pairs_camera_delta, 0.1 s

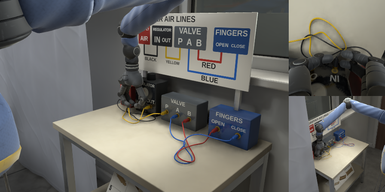R -51 50 1235, 2 95 32, -74 -20 64, 19, tips 0 -21 159, 15 21 160, -15 19 160. Camera 447, -1 -96 -29

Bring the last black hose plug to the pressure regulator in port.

position x=+0 y=+0 z=+0 grip=-8 thumb thumb_x=+0 thumb_y=+5 thumb_z=+0 index index_x=+0 index_y=-5 index_z=+0 middle middle_x=+0 middle_y=-5 middle_z=+0
